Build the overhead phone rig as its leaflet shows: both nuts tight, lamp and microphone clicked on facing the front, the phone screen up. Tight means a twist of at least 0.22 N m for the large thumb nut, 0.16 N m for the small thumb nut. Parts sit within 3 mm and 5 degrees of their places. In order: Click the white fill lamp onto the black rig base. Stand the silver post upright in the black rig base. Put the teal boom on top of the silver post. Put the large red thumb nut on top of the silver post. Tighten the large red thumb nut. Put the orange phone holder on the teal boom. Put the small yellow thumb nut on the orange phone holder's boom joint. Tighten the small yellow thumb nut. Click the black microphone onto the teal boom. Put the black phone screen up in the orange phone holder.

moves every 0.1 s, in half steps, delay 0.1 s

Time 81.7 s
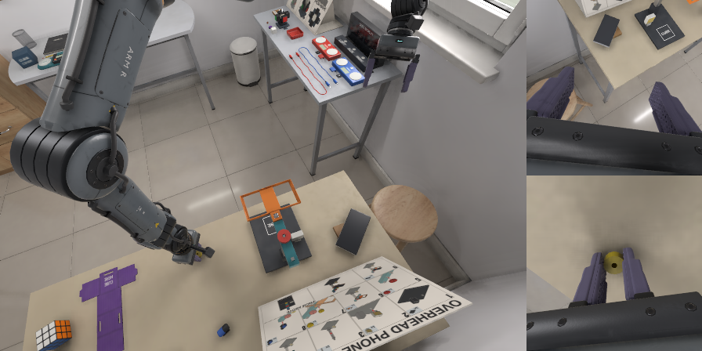C559 R425699299502600500490500401024e433554298 L573620395478568430405501531094e571576513

R530440476500488500500
R557432466500478500500
R575434466502464501500
R581438471502450501500
R587440483500444500500
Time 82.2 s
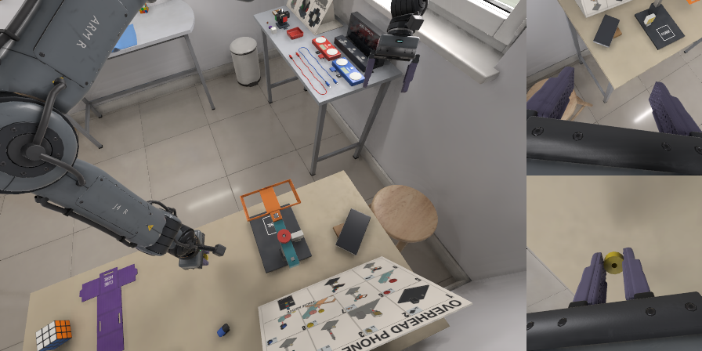C559 R438681292501600500512500401024e429538293 L573620395478568430405501531094e571576513

R592440493501444498500
R591438500500444500500
R589434506500442500500
R585432513502442501500
R583434519502444501500
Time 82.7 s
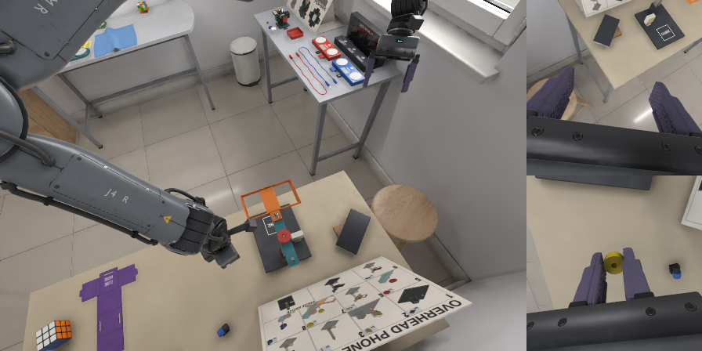C559 R462663291502600501562499422024e427528292 L573620395478568430405501531094e571576513

R578436525500444500500
R575438531500446500500
R571436540500454500500
R567434548502462501500
R562440557502462501500
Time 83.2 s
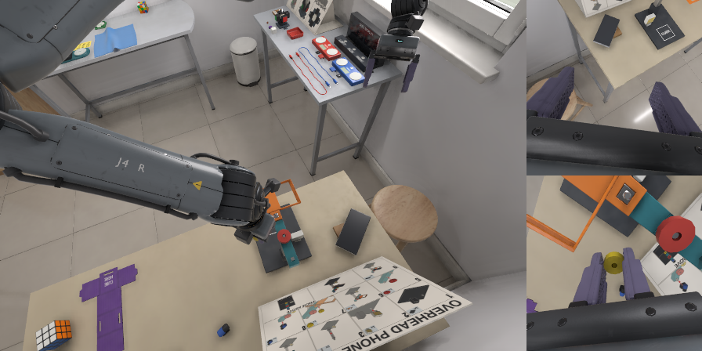C559 R483645300501600501592499461024e428525291 L573620395478568430405501531094e571576513

R560452560500462500500e546508486
R543482549500476500500
R522506526500490500500
R505512512
hold
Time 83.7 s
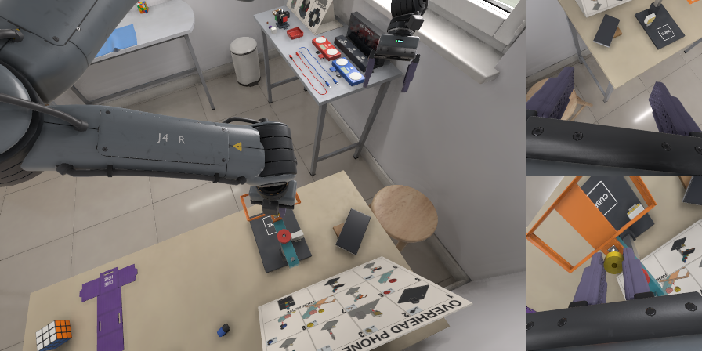C559 R494638311500600501599500483024e437527288 L573620395478568430405501531094e571576513

hold
R500500500
R500502500
R500508497
R498514496
R497518500
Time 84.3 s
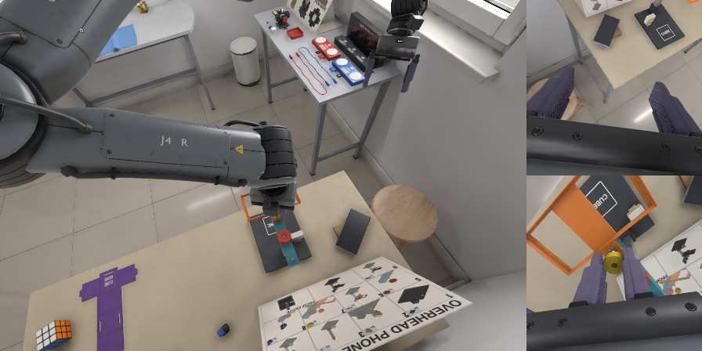C559 R494640311501600501599500483024e438528288 L573620395478568430405501531094e571576513

R497518503
R497518503
hold
hold
hold
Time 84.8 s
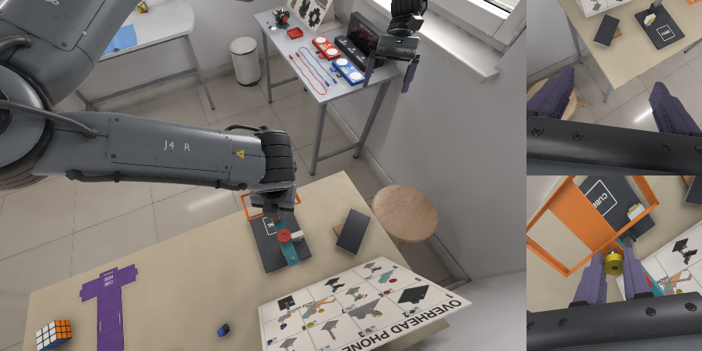C559 R494641311501600501599500483023e438528288 L573620395478568430405501531094e571576513

hold
hold
R500492503
R500484503
hold
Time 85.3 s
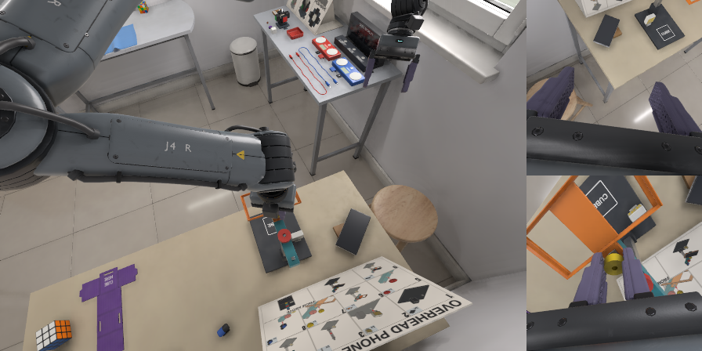C559 R494642311501600501599500483023e438529288 L573620395478568430405501531094e571576513

R499496502
hold
hold
R501498498496500502500
R500498497489500504500
R498498499481500505500
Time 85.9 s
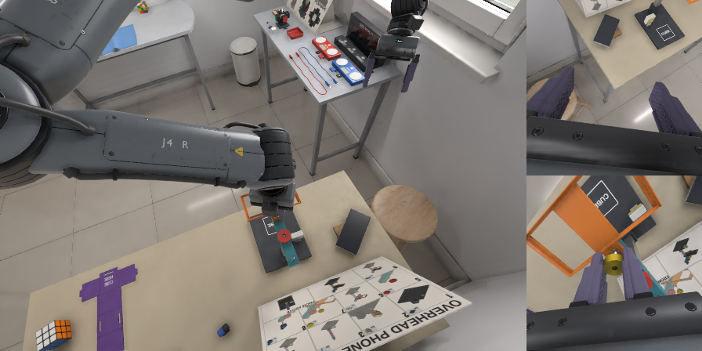C559 R493640311500600500599500483023e438528288 L573620395478568430405501531094e571576513

R498498499475500505500
R500498500478498505500
R503498500485498503500
R501500498493500502500
hold
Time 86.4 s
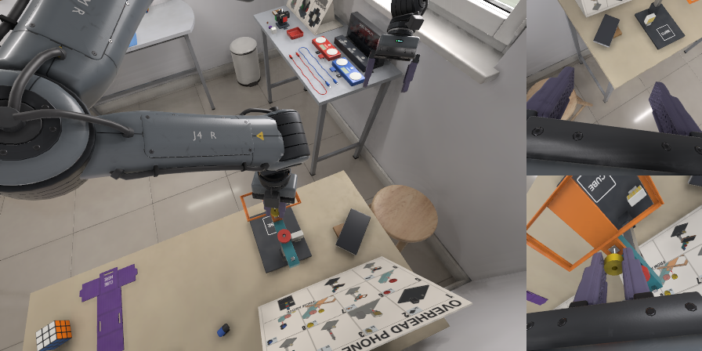C559 R494640311497598482599501484023e446532286 L573620395478568430405501531094e571576513

hold
R500502500
R499504502
R499508502
R500510500
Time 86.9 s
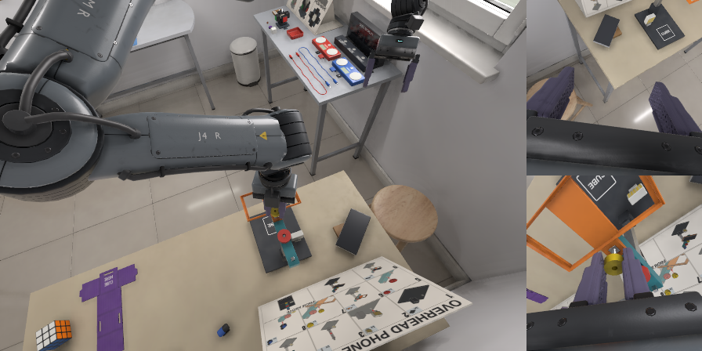C559 R493641311496598482599501483023e447533286 L573620395478568430405501531094e571576513

R500510500
R500510500
R500508500
R500506500
hold
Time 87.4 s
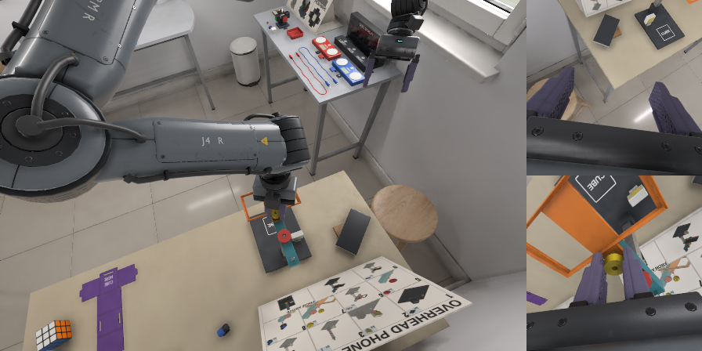C559 R493643311496598482599501483023e447534286 L573620395478568430405501531094e571576513

R498502499
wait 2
R498502499499500502515
R498502499499500502510
R498502499500500500500
hold
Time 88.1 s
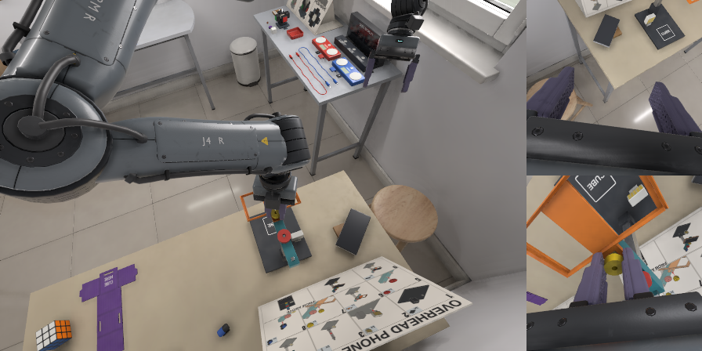C559 R493643311496598481599501483023e447534286 L573620395478568430405501531094e571576513

hold
hold
hold
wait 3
R500496503522500495500
R500492503540500492467
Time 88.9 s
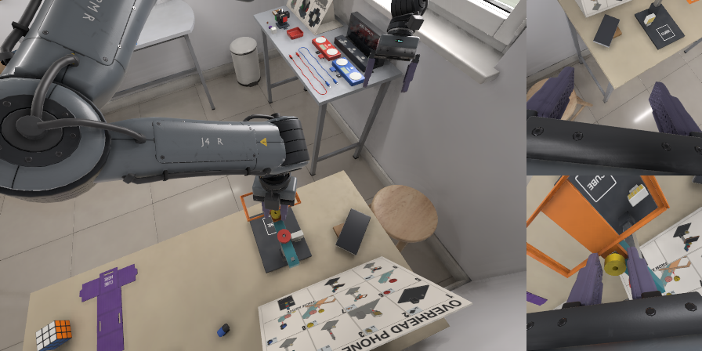C559 R493643311496598481599501483033e447534286 L573620395478568430405501531094e571576513

R500490497529500493500
hold
R503500503504500498500
hold
hold
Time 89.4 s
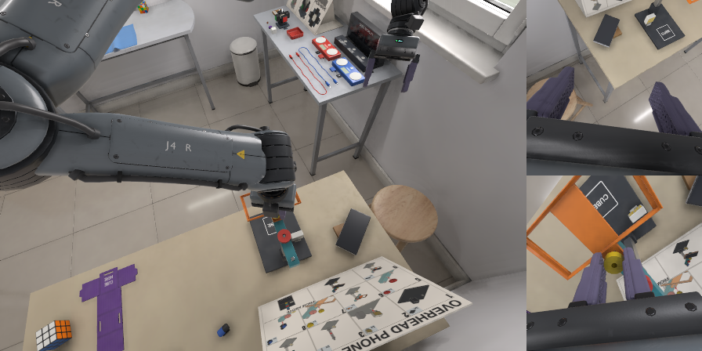C559 R494642311500600502599500483023e438529288 L573620396478568430405501531094e571576513

R500500500500508500500
R499500502500550500500
R500500500499594502500
R500500500499614502500
R497500500500616500500
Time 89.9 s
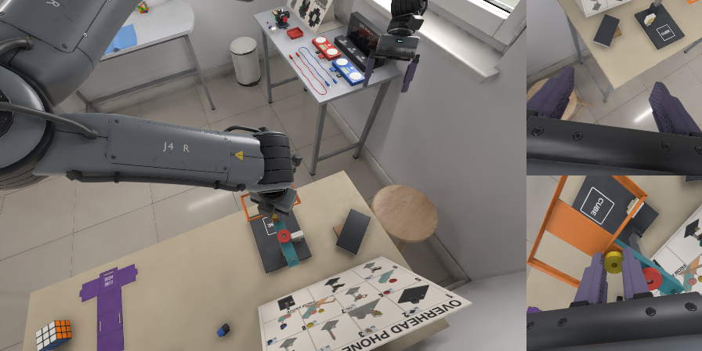C559 R494642312501600501586500449022e438529288 L573620395478568430405501531094e571576513

R497500500500616500500
R497500500502618501500e504496498
R499500502502618501500
R499500502502618501500
R499498502502618501500
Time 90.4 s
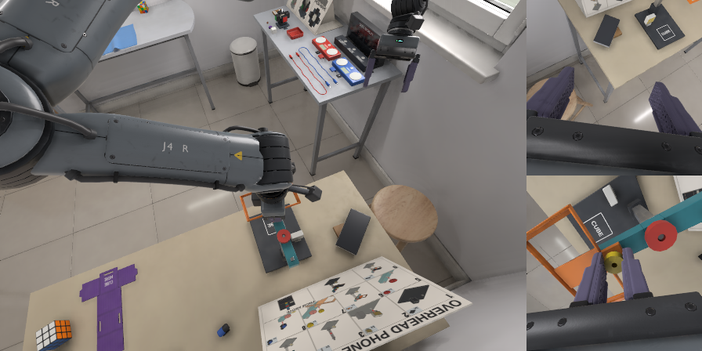C559 R494642311502600500491500400022e437529288 L573620395478568430405501531094e571575513

R499498502502616501500
R500500503502616501500
R500500503502618501500
R500500503500618500500
R500500503500616500500
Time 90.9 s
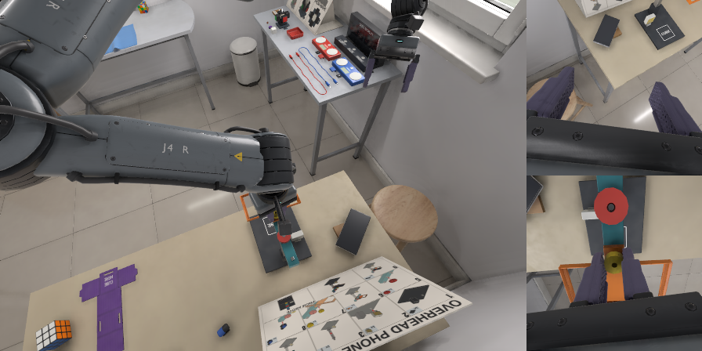C559 R495642311501600498406500465022e437530288 L573620395478568430405501531094e571575513

R500500503500616500500
R500500503500618500500e504498498
R500500503500618500500
R500500503502618501500
R499500502500618500500
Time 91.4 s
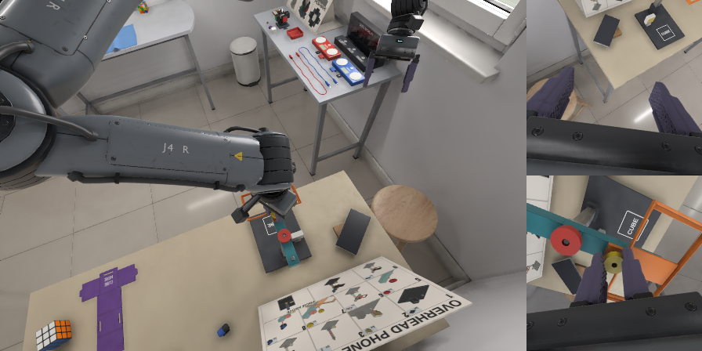C559 R495642310499600498428500569022e437530288 L573620395478568430405501531094e571575513

R499500502500618500500
R499500502503618500500
R500502500503608500514
R500502500502566501511
R500502500500524500500
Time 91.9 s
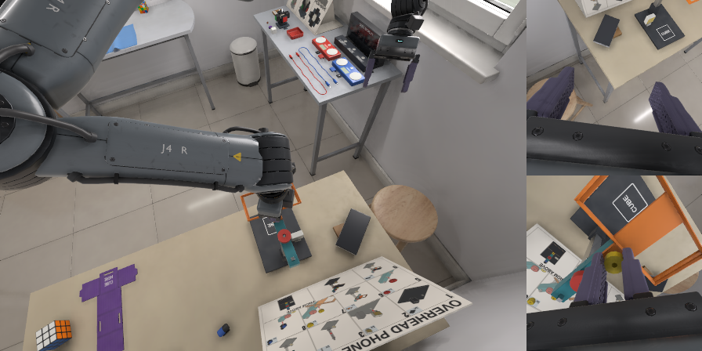C559 R494642310499600500529500596022e436531289 L573620395478568430405501531094e571575513

hold
hold
hold
R502498501502490501500
R502498501500450500500
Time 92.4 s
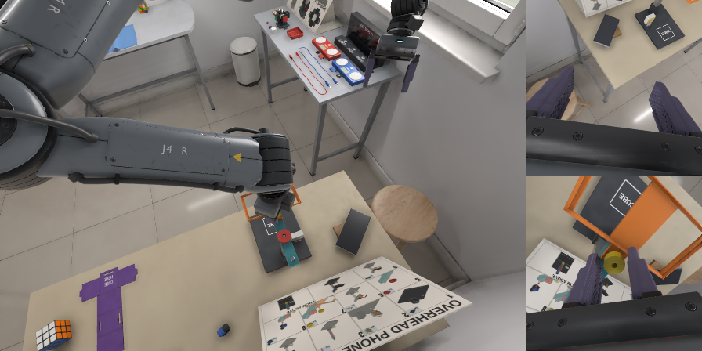C559 R494642310499600500539500592033e436531289 L573620395478568430405501531094e571575513

R500500500500406500500e505494497
R498500499500386500500
R503498497500384500500
R500500500500384500500
R500500500500382500500
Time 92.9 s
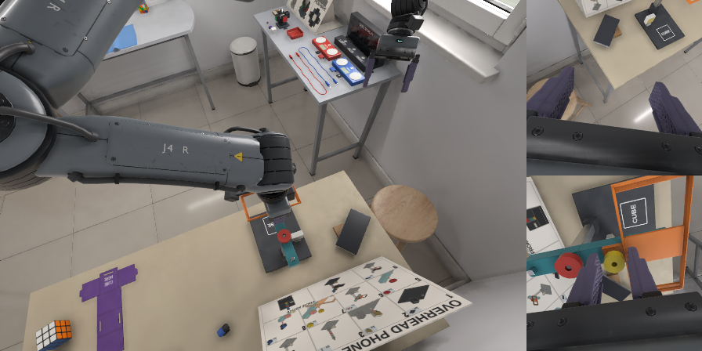C559 R494642310498600499459500591033e437530288 L573620395478568430405501531094e571576513

R500500500500382500500
R500500500500384500500
R500500500500384500500
R500500500500382500500e504496498
R500500500500382500500
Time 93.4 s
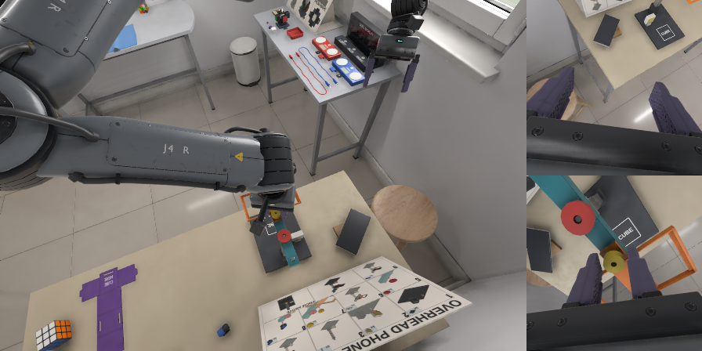C559 R495642311500600499400500503033e437531288 L573620395478568430405501531094e571576513

R500500500500382500500
R498500499500384500500
R500500500500384500500
R500500500500382500500
R500500500501382498500e503494500
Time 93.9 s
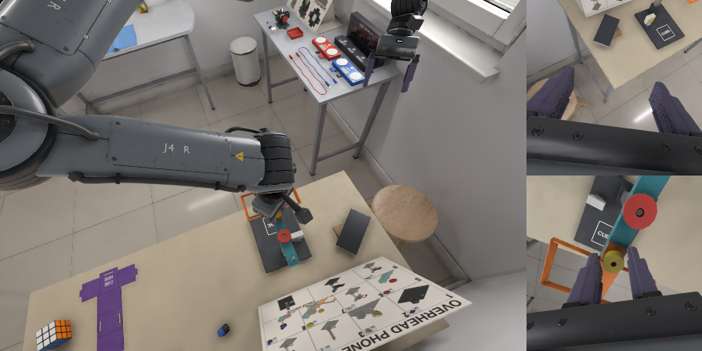C559 R494642311501600499454500411033e437530288 L573620395478568430405501531094e571576513

R500500500501382498500
R500498500500384500500
R499500502500384500500
R500500500500390500500
R500500500500432500500
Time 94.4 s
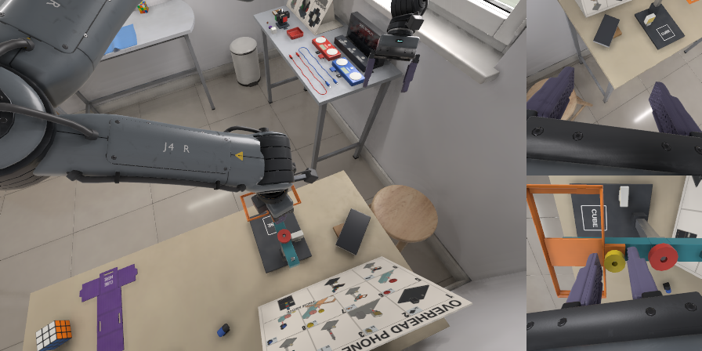C559 R494642312501600501560500420033e438529288 L573620395478568430405501531094e571576513

R500500500500478500500
hold
hold
R500500500500500500467
hold
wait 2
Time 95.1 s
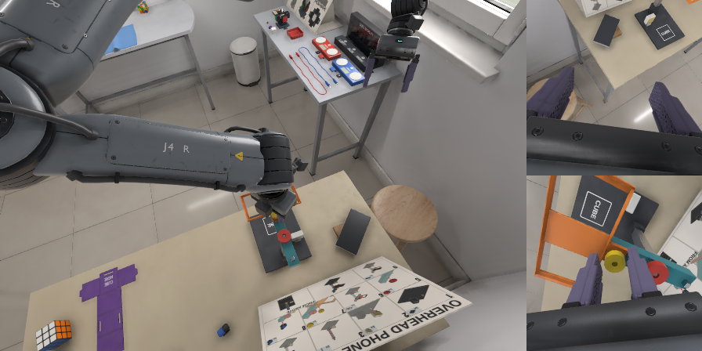C559 R493642311501600501581500442033e438529288 L573620395478568430405501531094e571576513

hold
hold
hold
hold
R500500500500528500500
R502500501500574500500
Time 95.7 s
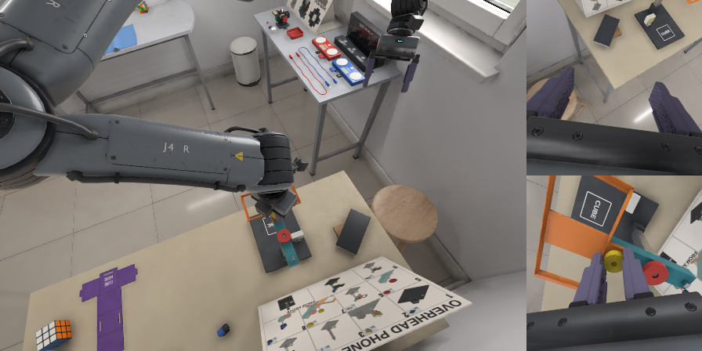C559 R494642311501600501580500440023e438529288 L573620395478568430405501531094e571576513

R502500501500606500500e504498498
R500500500500616500500
R500500500500618500500
R500500500500618500500
R498500499500616500500
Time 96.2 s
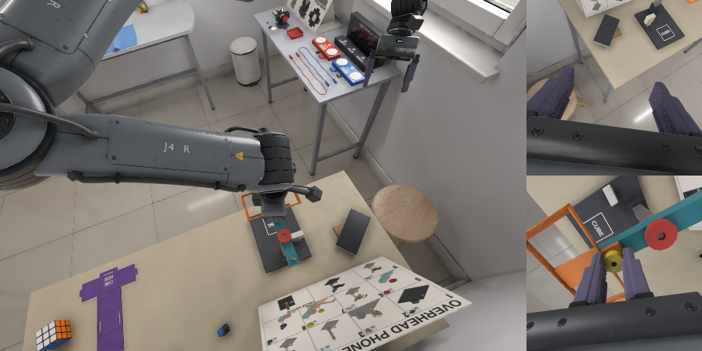C559 R494642312502600500490500400023e438529288 L573620395478568430405501531094e571576513

R498500499500618500500
R500502500500618500500
R499502502502616501500
R499502502502618501500e506500499
R499502502500618500500
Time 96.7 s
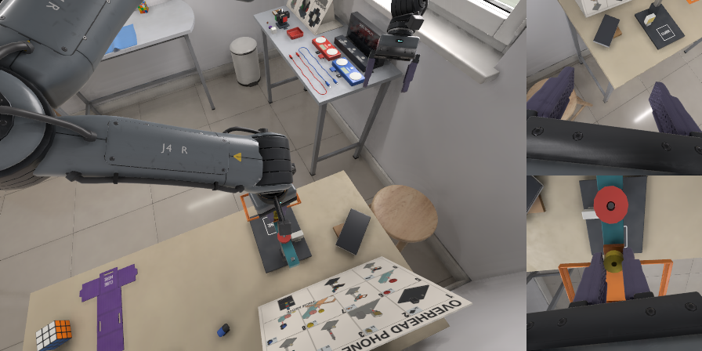C559 R495642311501600499406501465023e437530288 L573620395478568430405501531094e571576513

R500500500499616502500
R500502500500616503500
R500502500502618501500
R500502500500618500500
R500502500500618500500
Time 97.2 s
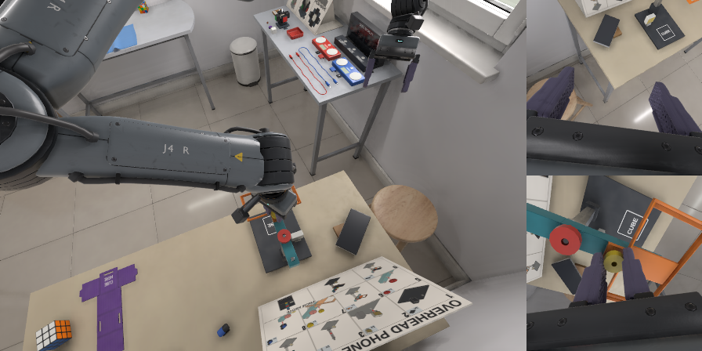C559 R495642310499600499428500570023e437531288 L573620395478568430405501531094e571575513

R500502500500618500500
R500502500500618500500e504498498
R500502500500618500500
R500502500500618500500
R500502500500618500500
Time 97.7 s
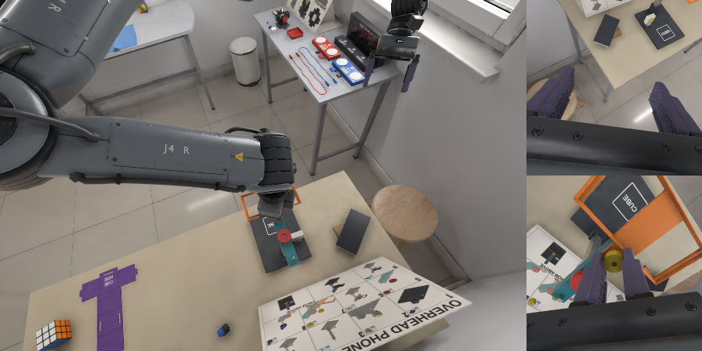C559 R494642310499600500532500595023e437531288 L573620395478568430405501531094e571575513

R500502500500590500515
R500502500500542500510
hold
hold
R500500500500500500500
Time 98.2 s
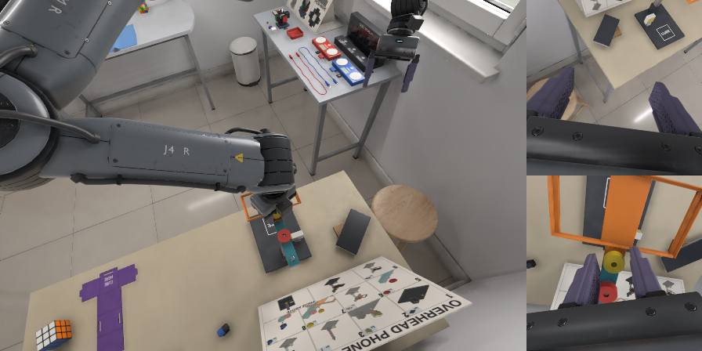C559 R494643310499600501575500566036e437531289 L573620395478568430405501531094e571576513

hold
R500500500500472500500
R500500500500426500500
R500500500500394500500
R500500500500384500500
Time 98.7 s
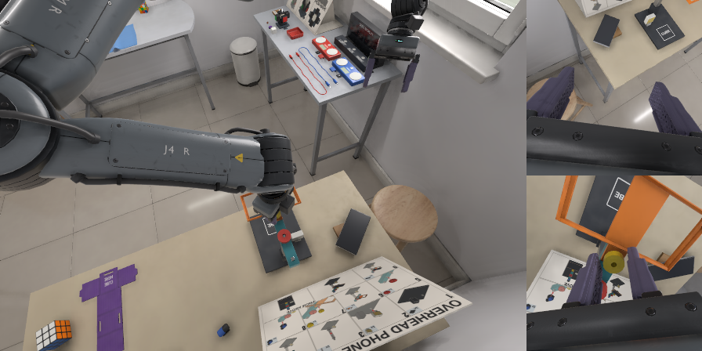C559 R494643310499600500546500589033e437531289 L573620395478568430405501531094e571575513

R500500500500382500500e505492497
R500500500500382500500
R503498500500384500500
R499500502500382500500
R500500500500382500500
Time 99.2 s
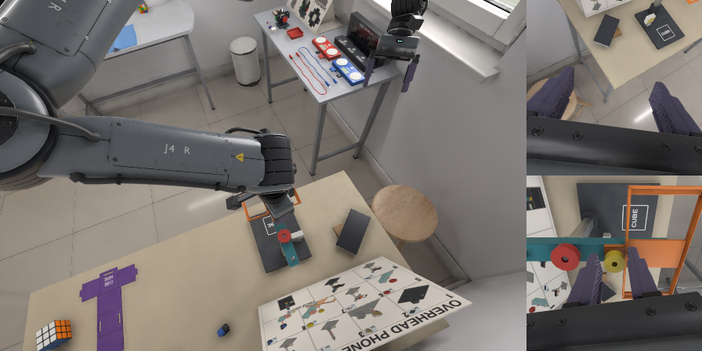C559 R495642310499600499440500580033e437530288 L573620395478568430405501531094e571575513

R500500500500382500500
R502500501500382500500
R500502500500382500500
R500502500500384500500
R500500500500384500500
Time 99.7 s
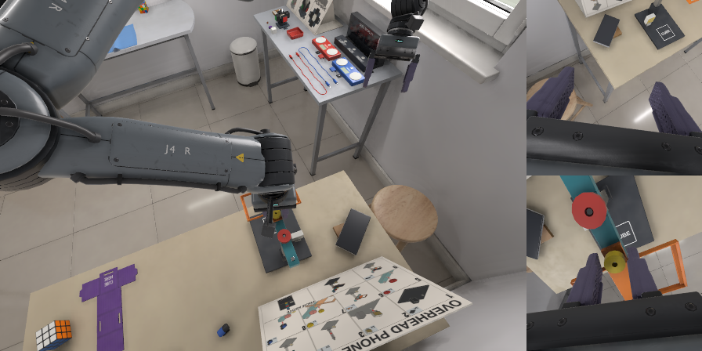C559 R495643311500600499402500480033e437531288 L573620395478568430405501531094e571575513

R500498500500384500500e505492497
R498498499500382500500
R501500498498382499500
R500502500500382500500
R500500500500384500500
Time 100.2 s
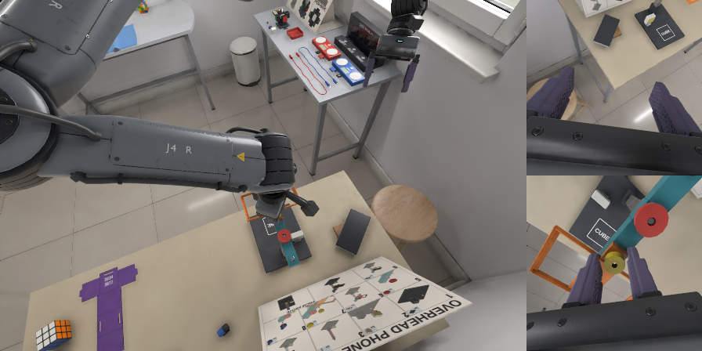C559 R495643312501600499475500403033e438530288 L573620395478568430405501531094e571575513

R500498500500384500500
R497500500500382500500
R497500500500382500500
R497500500500410500500
R500500500500458500500
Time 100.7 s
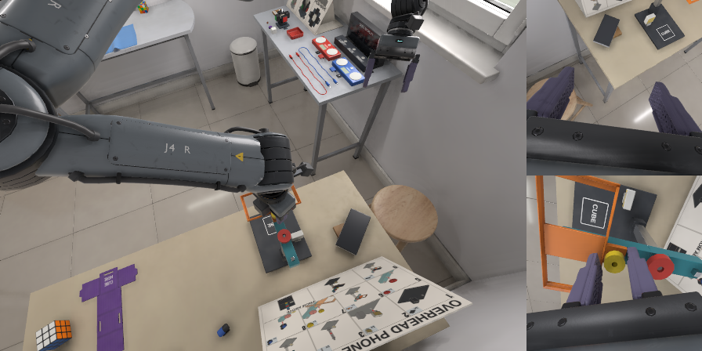C559 R494643311501600501575500434033e438530288 L573620395478568430405501531094e571575513

R500500500502490501500
hold
hold
R500500500500500500467
hold
hold
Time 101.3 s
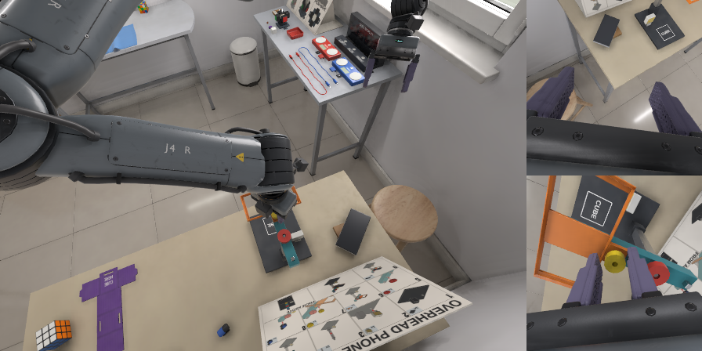C559 R493643311501600502581500442033e438530288 L573620395478568430405501531094e571575513

hold
hold
hold
R500500500500528500500
R500500500500576500500e501496498
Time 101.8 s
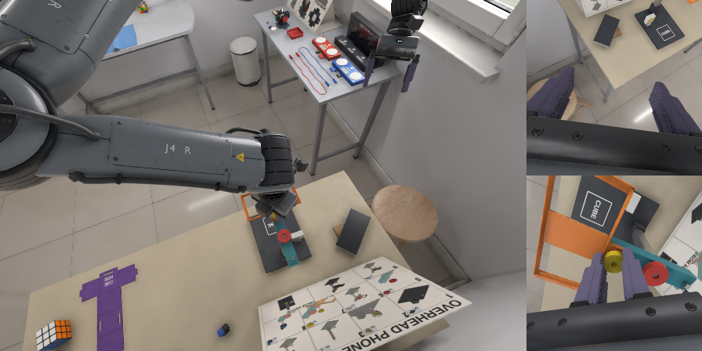C559 R494643311501600501580500440022e438530288 L573620395478568430405501531094e571575513

R500500500500606500500
R502500501500614500500
R502500501500616500500
R499500502500618500500
R499500502499618502500
